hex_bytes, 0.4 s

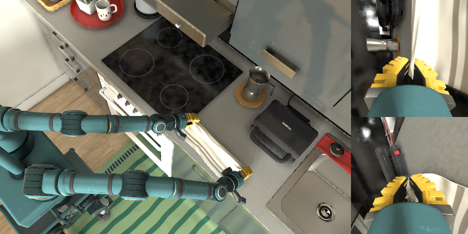R 347 1277 379, 77 39 50, -33 92 -21, 0. L 133 1276 625, 88 38 29, -36 93 -12, 0. Camera 2226, 3 89 45, 100 -3 0

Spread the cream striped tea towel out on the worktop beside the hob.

800800800800800800FE1800800800800800800FFF
